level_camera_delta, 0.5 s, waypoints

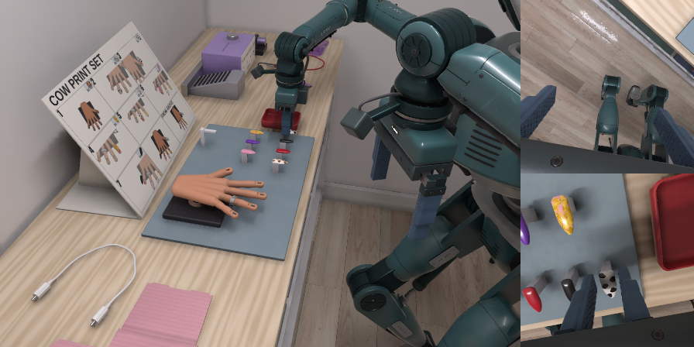R 75 615 1016, 0 100 0, 23 0 97, 26. L 182 389 469, 0 100 0, -19 0 98, 110. Base. Camera 666, 1 60 80, 100 -1 0

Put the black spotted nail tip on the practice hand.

R500502500500500500495 L500500500 B500500500
